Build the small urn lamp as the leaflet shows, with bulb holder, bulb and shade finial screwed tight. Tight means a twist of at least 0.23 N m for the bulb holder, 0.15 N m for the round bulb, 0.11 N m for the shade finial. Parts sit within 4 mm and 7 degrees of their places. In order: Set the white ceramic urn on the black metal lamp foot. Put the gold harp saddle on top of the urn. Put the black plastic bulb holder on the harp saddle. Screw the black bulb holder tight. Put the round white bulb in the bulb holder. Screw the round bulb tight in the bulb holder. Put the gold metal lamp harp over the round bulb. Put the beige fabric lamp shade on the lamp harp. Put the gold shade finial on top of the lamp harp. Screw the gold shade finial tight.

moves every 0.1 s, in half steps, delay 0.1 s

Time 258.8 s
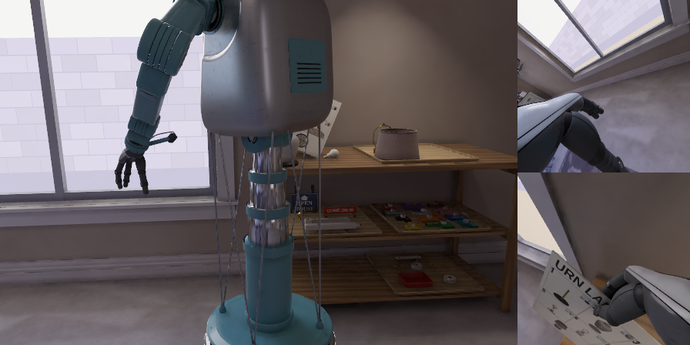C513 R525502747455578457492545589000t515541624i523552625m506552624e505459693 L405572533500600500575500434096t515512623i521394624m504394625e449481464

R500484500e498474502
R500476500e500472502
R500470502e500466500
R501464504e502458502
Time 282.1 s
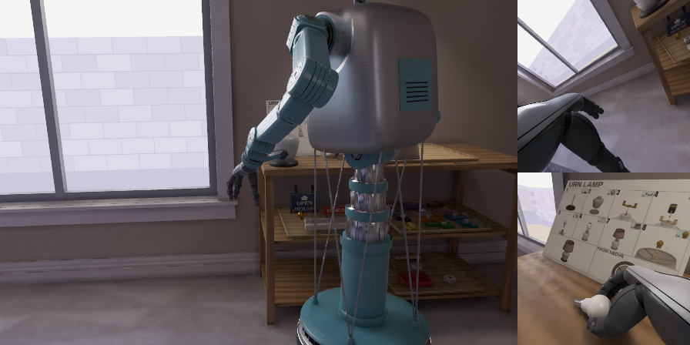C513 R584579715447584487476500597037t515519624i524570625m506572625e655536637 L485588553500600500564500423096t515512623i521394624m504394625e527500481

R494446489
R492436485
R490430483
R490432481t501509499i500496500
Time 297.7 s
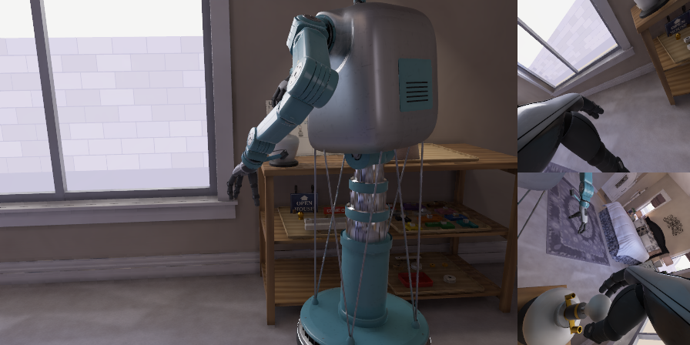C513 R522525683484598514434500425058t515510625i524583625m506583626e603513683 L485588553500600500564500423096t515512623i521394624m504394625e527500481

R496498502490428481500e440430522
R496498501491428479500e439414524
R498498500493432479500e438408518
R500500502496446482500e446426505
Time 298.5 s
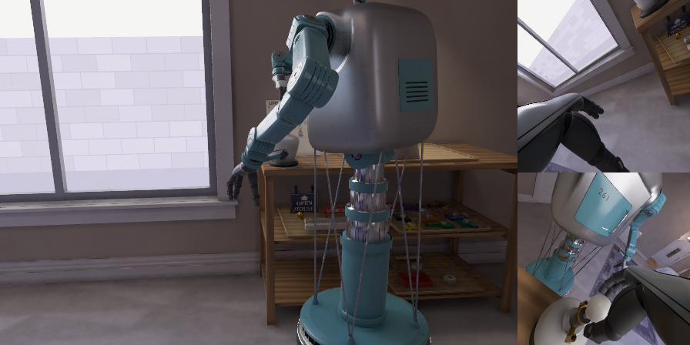C513 R522525682500600500498500400058t515510625i524583625m506583626e584489687 L485588553500600500564500423096t515512623i521394624m504394625e527500481

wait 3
R500498500
Rt500503500i500497500m500497500
Rt500505500i500495500m500495500
Ri500495500m500495500
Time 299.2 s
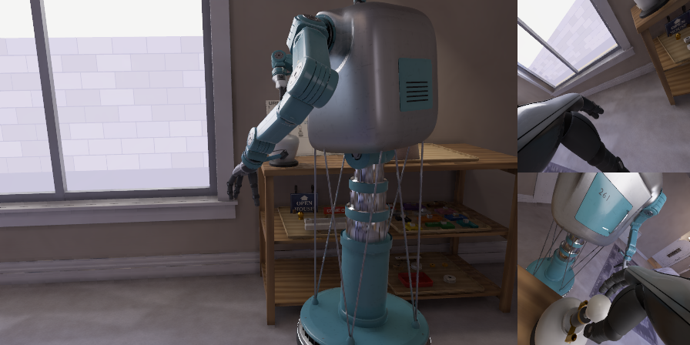C513 R522525683500600500498500400056t515511625i524582625m506582626e584489687 L485588553500600500564500423096t515512623i521394624m504394625e527500481

Rt500504500i500495500m500494500
Rt500504500i500495500m500494500
Rt500504500i500495500m500494500
Rt500504500i500495500m500494500
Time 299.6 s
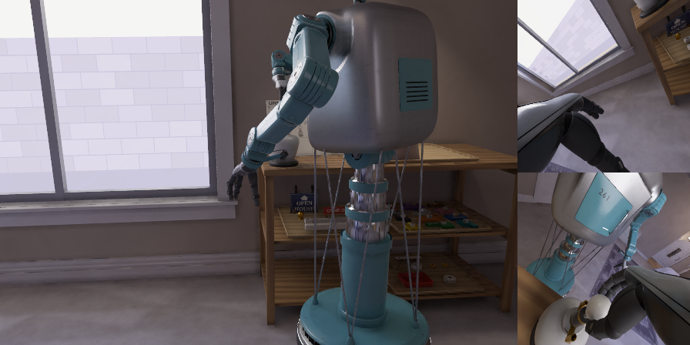C513 R522525683500600500498500400044t515516625i524575625m506574626e584489687 L485588553500600500564500423096t515512623i521394624m504394625e527500481

Rt500505500i500495500m500494500
Rt500499500i500495500m500499500
Rt500503499i500499500m500498499
Rt500508498i499497499m500496498
R500500500t500514498i499495499m500493498
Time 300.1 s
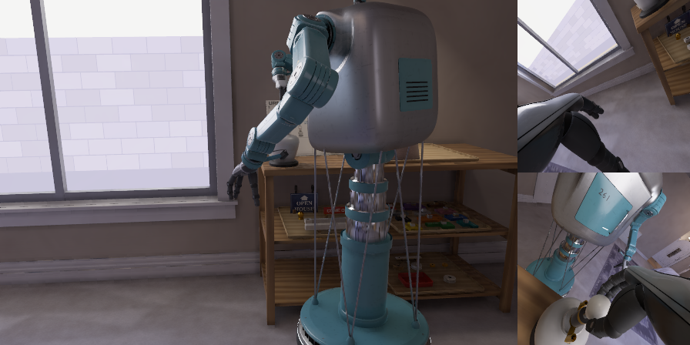C513 R522525683500600500498500400038t515518624i524571625m506571626e584489687 L485588553500600500564500423096t515512623i521394624m504394625e527500481

Rt501515498i499494499m500493498
Ri499493499m500492498
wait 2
R500498500500520500500e522494517
R498498500500542500500e546500528
R498500500500570500500e569520531
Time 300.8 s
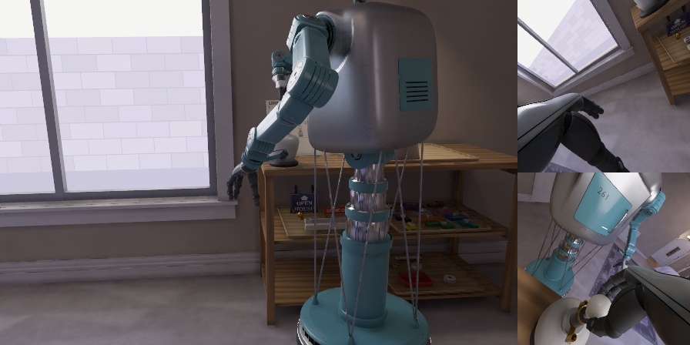C513 R522525683501600500488500401036t515519625i524570626m507570626e589489690 L484588553500600500564500423096t515512623i521394624m504394625e527500481

R498500500500594500500e586536527
R498500500500606502500e591536520
R498500500500608502500
R498500500498608502500
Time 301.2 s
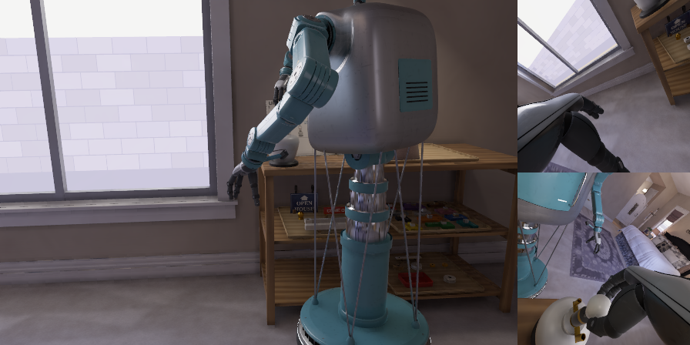C513 R522525683501600501429501429036t516519625i524570626m507570626e606495694 L485588553500600500564500423096t515512623i521394624m504394625e527500481

R498500502498606502500
R500500502498606500500
R500500500498608500500
R498500500500608500500
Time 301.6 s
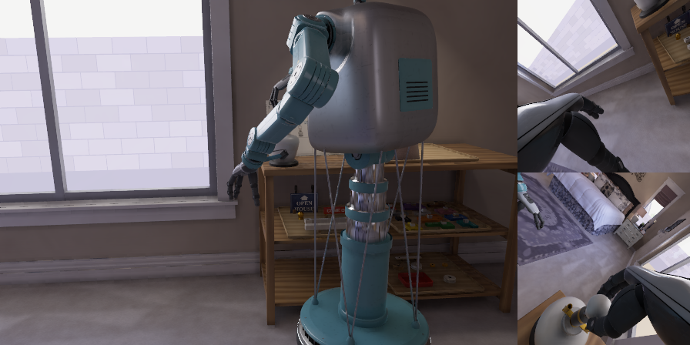C513 R522525683501600500400501499036t515519625i524570626m507570626e613499694 L485588553500600500564500423096t515512623i521394624m504394625e527500481

R498500502500608502500
R500500502500608500500
R500500502500606500500
R500500502500594500500
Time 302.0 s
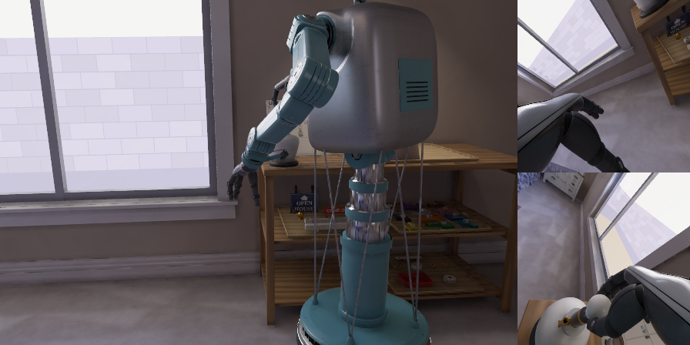C513 R522525683500600500428500569036t515519625i524570626m507570626e603503690 L485588553500600500564500423096t515512623i521394624m504394625e527500481

R500498500502580500500e434496474
R498498498500572498500e442432507
R498500498499578496500e439368528
R500500500499588496500e432350517
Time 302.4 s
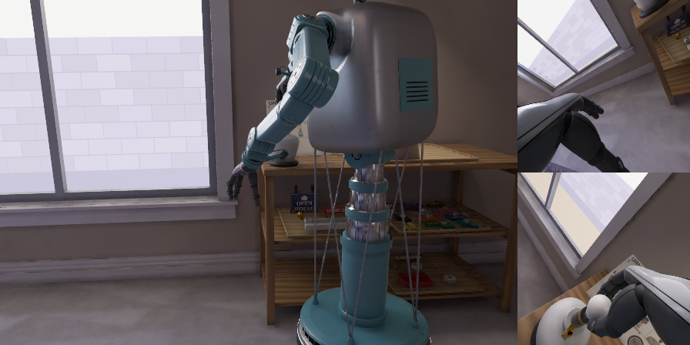C513 R522525683499600500477500597036t513519624i524570626m507570626e590491690 L485588554500600500564500423096t515512623i521394624m504394625e527500481

R502500502500598498500e428370487
R502498502500604498500t504512498e429398467
R502496502500594498500t502506499i500498499m500497499e441430461
R500496500500572498500t499500500i500501500m500501500e458460469
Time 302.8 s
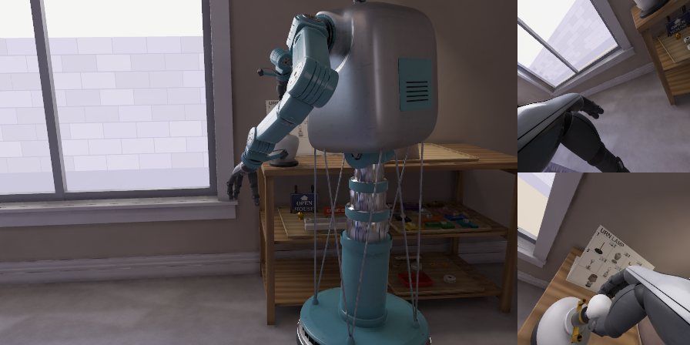C513 R522526683499600501545500589035t514520624i524570626m507570626e577470685 L485588553500600500564500423096t515512623i521394624m504394625e527500481

R500496500500544500500t499499500e475478481
Rt500498500i500502500m500502500
Rt500498500i500502500m500502500
Rt500497500i500503500m500503500
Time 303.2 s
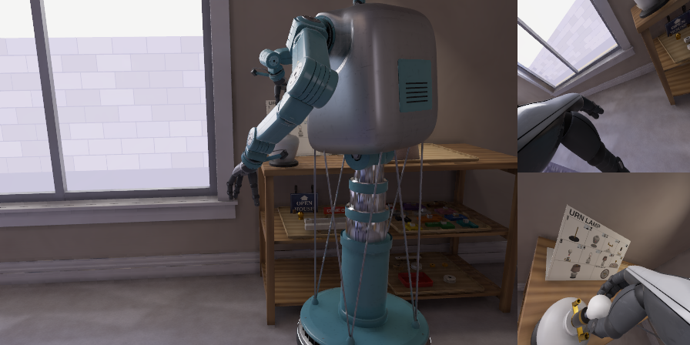C513 R522525683499600501567500574040t513517625i524572626m507573626e574467683 L485588553500600500564500423096t515512623i521394624m504394625e527500481

R500500500498488498500t501492500i500509500m500509500e504486501
R500500500498470498500t502492500i500510500m500509500e509466505
R500498500500444500500t502496500m500507499e522448513 L500500500
R500500500500418500500e538450525
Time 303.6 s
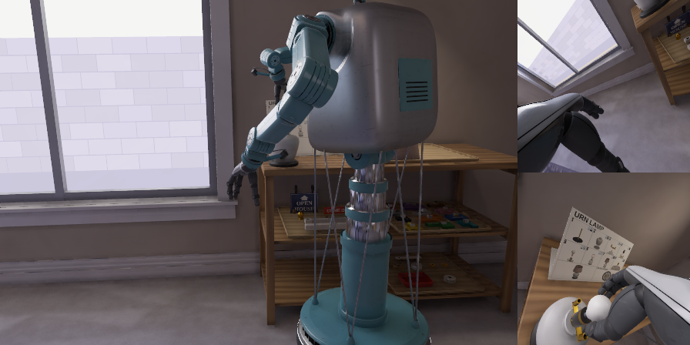C513 R522525683500600500555500583056t514510625i524581626m507581626e576461684 L485588553500600500564500423096t515512623i521394624m504394625e527500481

R500498500500402500500e555462535
R500500500500398500500
R500498500500398500500
R500500500498398500500
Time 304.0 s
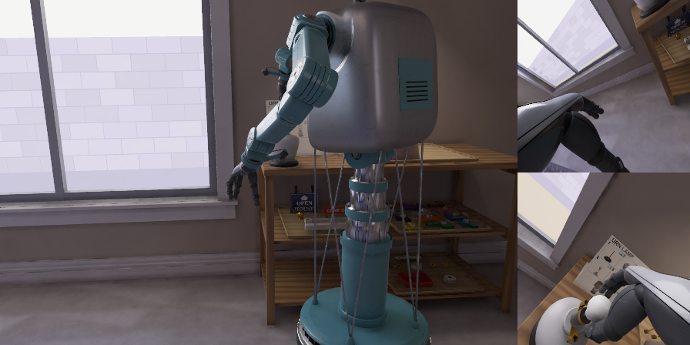C513 R522525683500600501488499599058t515510625i524583626m507583625e588455692 L485588553500600500564500423096t515512623i521394624m504394625e527500481

R500498500498398500500
R500498500498398500500
R500498500500398500500e580496524
R500498500500398502500e567494516
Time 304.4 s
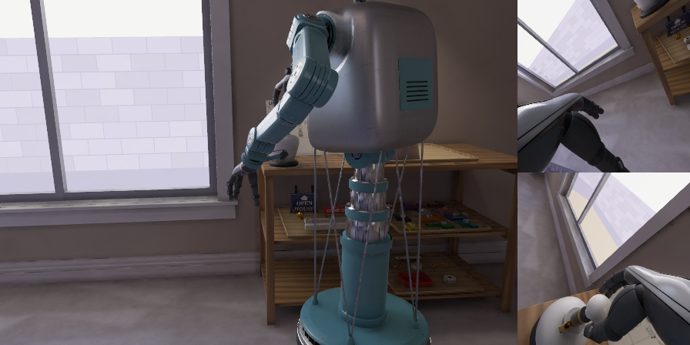C513 R522525683501600500424500565058t515510625i524583626m507583625e606454698 L485588553500600500564500423096t515512623i521394624m504394625e527500481

R500500500498408500500e550494510
R498500502498420500500e529494504
R496496502498430500500e514498502
R498498502498434500500
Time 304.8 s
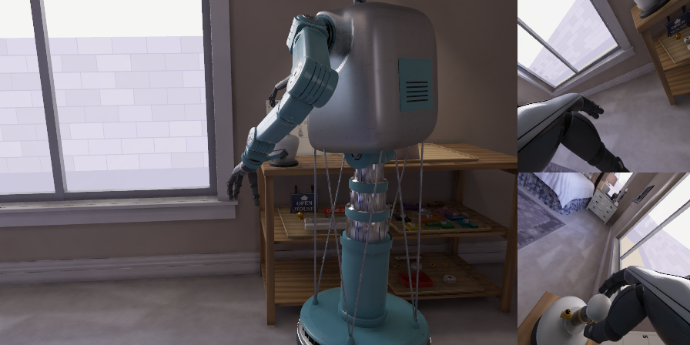C513 R522525683501600501400500506058t515510625i524583626m507583625e613453700 L485588553500600500564500423096t515512623i521394624m504394625e527500481

R498500502498434502500e505546507
R498500502500432502500e501572508
R500502500500424500500e484584504
R502504500500412500500e459570495
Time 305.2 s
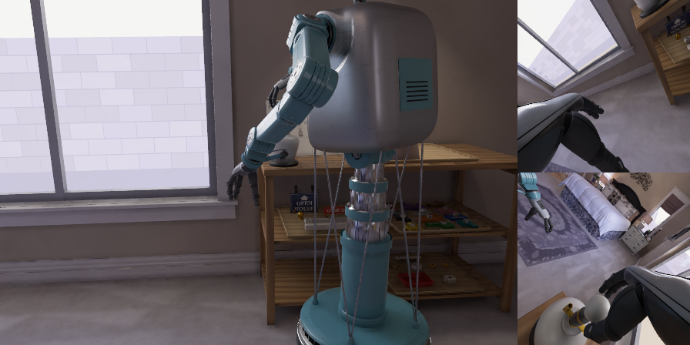C513 R522524683500600500409500459058t515510625i524583626m507583625e612466701 L485588553500600500564500423096t515512623i521394624m504394625e527500481

R500502500500400500500
R500498500500396500500
R500500498500408500500t500507500i500495500m500495500
R500502498502430500500
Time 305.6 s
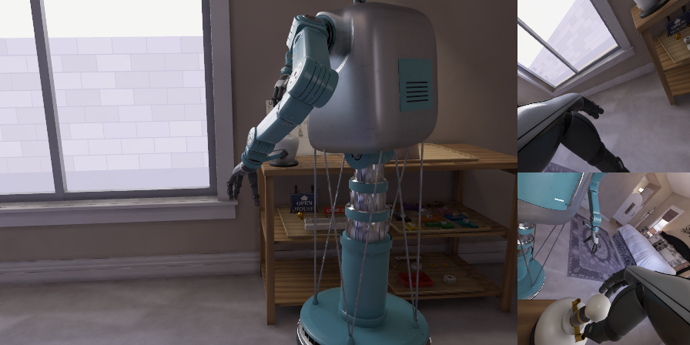C513 R522525683500600499457499410057t515510625i524583626m507583625e597474697 L485588553500600500564500423096t515512623i521394624m504394625e527500481

R500502500502456500500i500495500m500495500
Rt500504500i500495500m500495500
Rt500504500i500495500m500495500
R500500500t500504500i500494500m500495500
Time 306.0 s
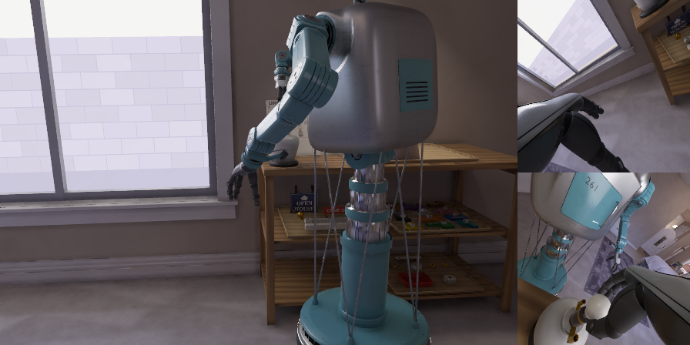C513 R522525683500600499483499402044t515517625i524576626m507576625e591474694 L484588553500600500564500423096t515512623i521394624m504394625e527500481

Rt500499500i500494500m500495500
Ri500499500m500495500
Rt500506499i500498499m500499499
R500500502500502500500t501513498i499496499m500498499
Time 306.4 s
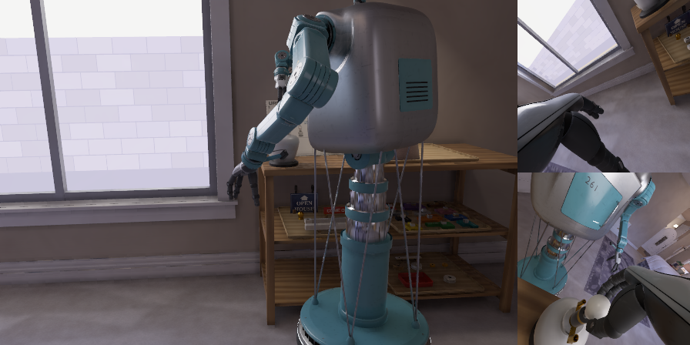C513 R522525682500600500482499402041t515516625i524572626m507572626e591474694 L485588553500600500564500423096t515512623i521394624m504394625e527500481

R500500502500518500500t501517497i499494498m500496498e517492508
R500500500500540500500t501514498i499493499e539492517
R498498500502568500500t501514498i499492499m499494499e566492526
R498498500502590500500e582488530
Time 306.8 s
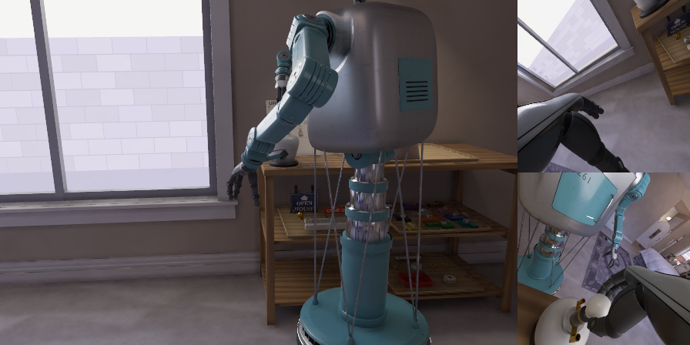C513 R522525683500600500463500407038t515520624i524572625m507573625e599473697 L485588553500600500564500423096t515512623i521394624m504394625e527500481

R498500500500598502500e582476526
R498498500498598502500e569462515
R498498498498588502500e545450508
R498498498498578502500e527446503
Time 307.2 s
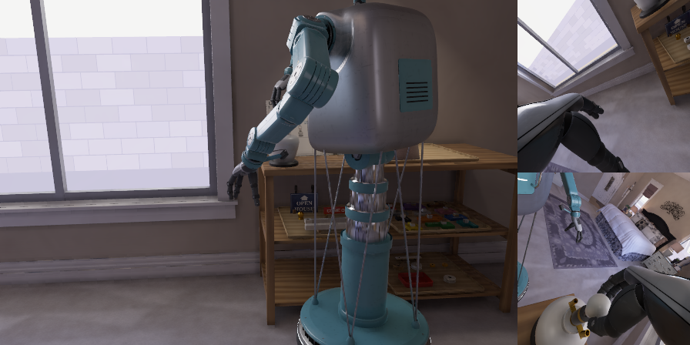C513 R522525683500600501412501452037t515520625i524572626m506572625e613465701 L485588553500600500564500423096t515512623i521394624m504394625e527500481

R498498500498572502500e512450498
R498498500498570500500e497454494
R498498500498570500500
R498500500500572500500
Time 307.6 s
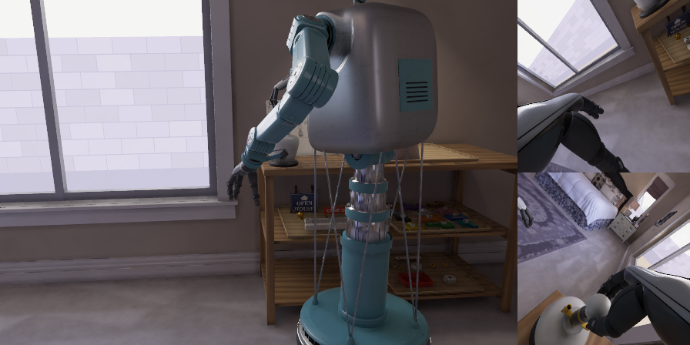C513 R522525683500600500400500501037t514520625i524572626m506571625e613456700 L485588553500600500564500423096t515512623i521394624m504394625e527500481

R498500500500584500500
R498500500500598500500t503514497
R498500502500604500500e429502483
R498500502502604500500e416500475
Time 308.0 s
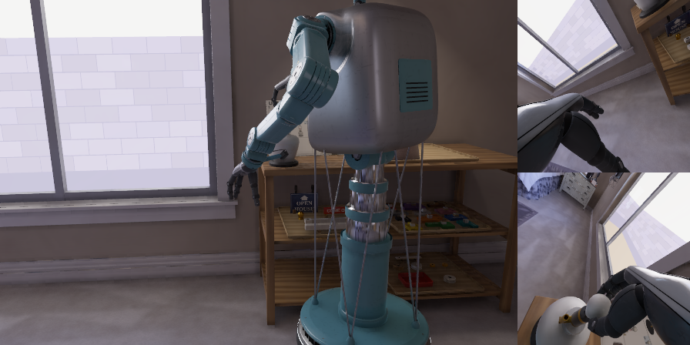C513 R522525683500600499420500560037t514520624i524572626m506571625e604457699 L485588553500600500564500423096t515512623i521394624m504394625e527500481

R498500502502604500500e411506467
R498500500502606500500e411512463
R498500500502606500500e414518459
R498500502502604498500e422524458
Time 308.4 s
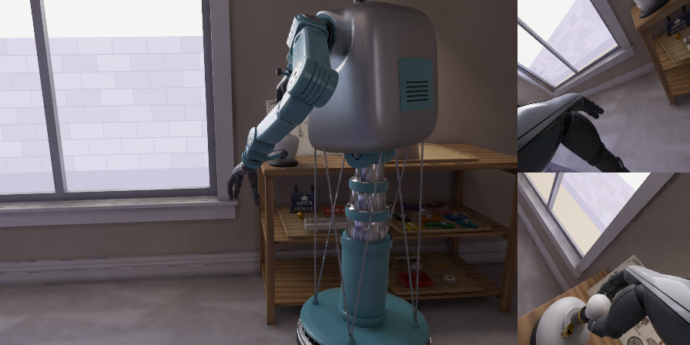C513 R522526683499600500482500598036t513520624i524571626m506571625e587459692 L485589553500600500564500423096t515512623i521394624m504394625e527500481

R500500502500604498500t505514497m501496498e430514455
R502500500500602498500t504510499i499495499m501497499e435498452
R500500500500582498500t501504500i500498500m500499500e448484456
R500500500500558498500t499500500i500501500m499500500e466488468
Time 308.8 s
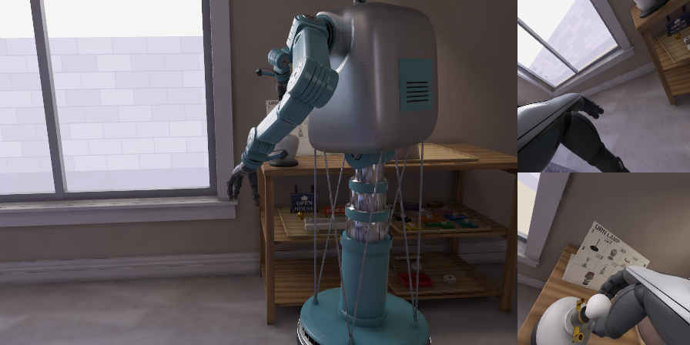C513 R522526683500600501551500586037t514519624i524571626m506571625e574459683 L485588553500600500564500423096t515512623i521394624m504394625e527500481

R500500500500532498500t500499500i500502500m499501500
R502500500t500499500i500503500m500502500
Rt501498500i500503500m500502500
R500500500500498500500t501495500i500507500m500506500
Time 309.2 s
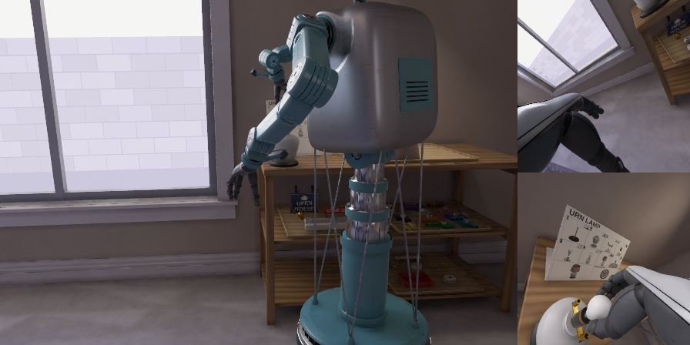C513 R522526684500600501567499574042t513517624i524573626m505573625e572459681 L485588553500600500564500423096t515512623i521394624m504394625e527500481

R500500500500482500500t502491500i500509500m500509500
R500500498498460500500t502494500m501508500
R500500498498432500500t501498500
R500500500500410500500
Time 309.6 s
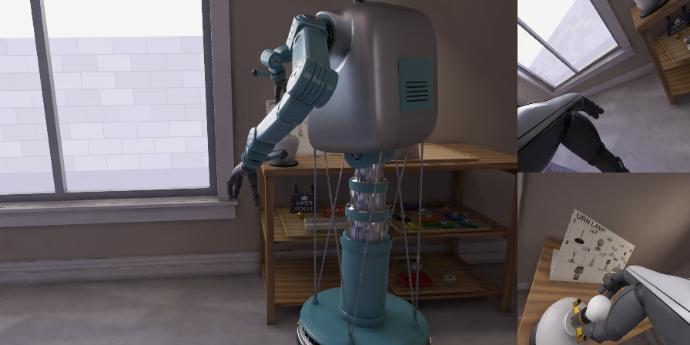C513 R522526683500600500551500586058t515510625i524582626m506582625e576457684 L484588553500600500564500423096t515512623i521394624m504394625e527500481

R500500500500400500500
R500500500500398500500
R500498500500398500500
R500498500500398498500e577484536
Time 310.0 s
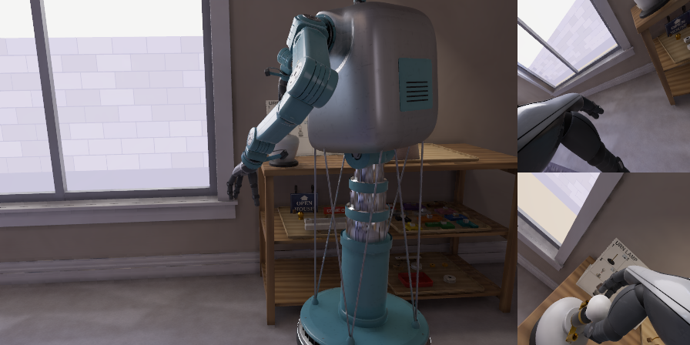C513 R522526683500600501481499598058t515510625i524583626m506583625e590453692 L485588553500600500564500423096t515512623i521394624m504394625e527500481

R500500500500398498500e581486532
R500500500498398500500e582492528
R500498500498398500500
R500502500498402500500
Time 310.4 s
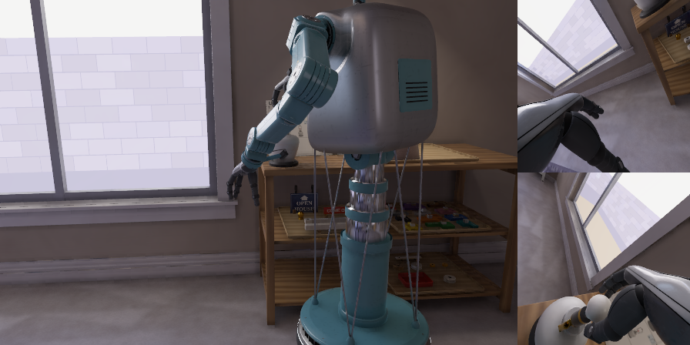C513 R522525683501600501419500559058t515510625i524583626m506583625e606451698 L484588553500600500564500423096t515512623i521394624m504394625e527500481

R498502502498414500500
R499500504498430500500
R498498502498438500500
R498498502498438500500
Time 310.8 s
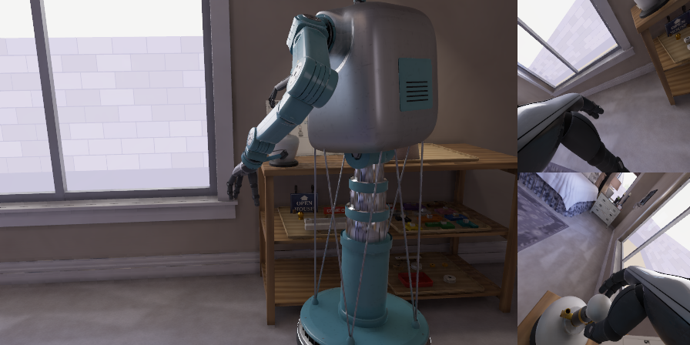C513 R522526683501600501400501503058t515510625i524583626m506583625e611450699 L484588553500600500564500423096t515512623i521394624m504394625e527500481

R496500501500436500500e507556511
R498500500500436500500e506584513
R500500500500426500500e491596507
R502502500500412500500e465580496
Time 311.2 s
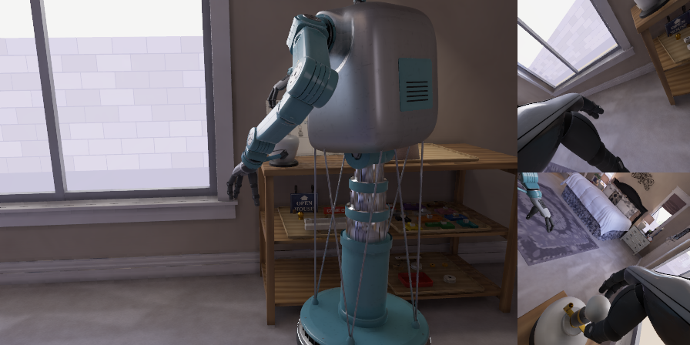C513 R522526683500600500409501459058t515510625i524583626m506583625e611465701 L485588553500600500564500423096t515512623i521394624m504394625e527500481

R502502500500400500500
R502500498500396500500
R500500498500408500500t500506500i500495500m500495500
R500500498500430500500
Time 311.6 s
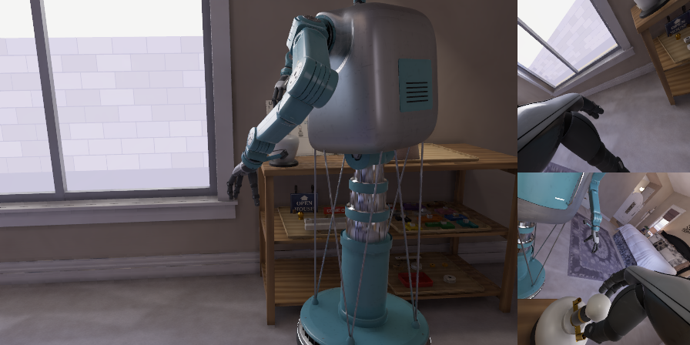C513 R522525683500600500457500410057t515511625i524583626m506583625e597474697 L485588553500600500564500423096t515512623i521394624m504394625e527500481

R500500500502458500500i500495500m500495500
R500500500502482498500t500504500i500495500m500495500
Rt500504500i500494500m500495500
R500500500502500500500t500504500i500494500m500495500
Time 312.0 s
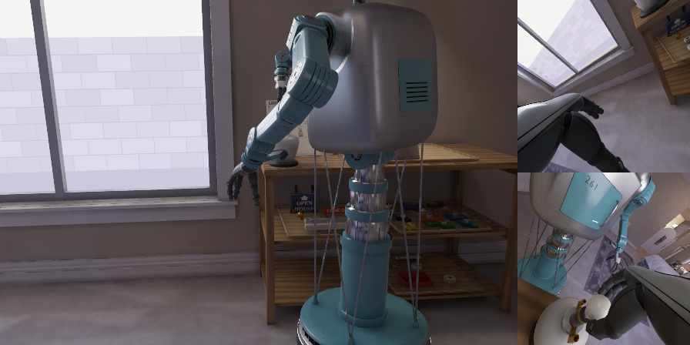C513 R522525683500600499483499402044t515517625i524576626m506576625e591474694 L485588553500600500564500423096t515512623i521394624m504394625e527500481

Rt500499500i500494500m500495500
Ri500498500m500495500
Rt500504499i500498499m500499499
R498502502500502500500t501510499i499496499m500498499e500492500
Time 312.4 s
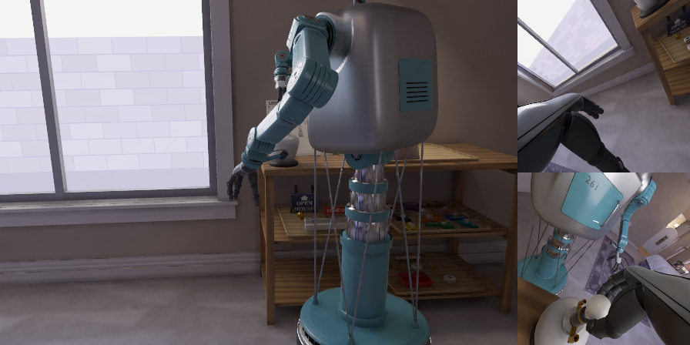C513 R522525682500600500482500402041t515516625i524571626m506571626e591474694 L485588553500600500564500423096t515512623i521394624m504394625e527500481

R498502502500518500500t501515497i499494498m500496498
R498500502500540500500t501515498i499493499m500494499
R500500502500568500500i499492498m500494498
R498500502502590500500e582486528
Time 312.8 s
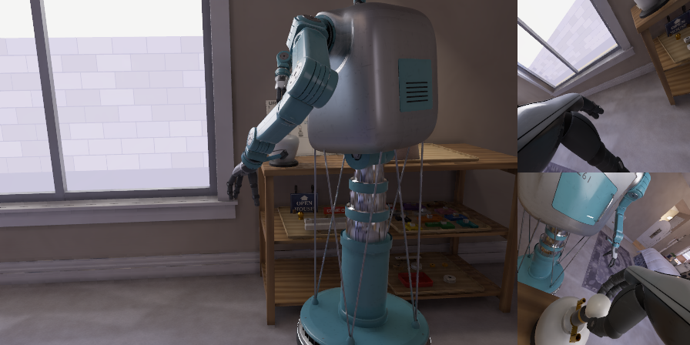C513 R522526683500600500463500407037t515520624i524572625m507572625e599473697 L485588553500600500564500423096t515512623i521394624m504394625e527500481

R498500502500598500500i499491498e580474524
R498498502500598502500e569462515
R498500502500588502500e547450508
R498498500498578502500e527444503
